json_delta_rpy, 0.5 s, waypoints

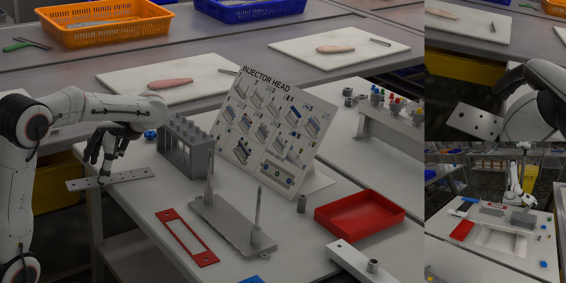R 465 241 900, -38 14 -91, 33 94 0, 109, tips 22 0 177, 33 132 178, 9 129 178, -14 57 94, -30 56 85. Base. Camera -390 -1099 1811, 62 63 -46, 72 -69 4

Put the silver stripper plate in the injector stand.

{"arm": {"position": {"x": 0.2, "y": -0.1, "z": -7.5}, "rotation": {"roll": 0.0, "pitch": -0.1, "yaw": 0.0}, "grip": 0.54, "thumb": {"thumb_x": 0.0, "thumb_y": 19.2, "thumb_z": -0.5}, "index": {"index_x": 0.0, "index_y": -18.6, "index_z": -0.4}, "middle": {"middle_x": 0.0, "middle_y": -15.3, "middle_z": 0.0}, "ring": {"ring_x": -0.1, "ring_y": 0.0, "ring_z": 0.6}, "little": {"little_x": -0.2, "little_y": 0.2, "little_z": 0.2}}, "base": {"forward": -0.1, "left": -0.1, "turn_left": 0.0}}
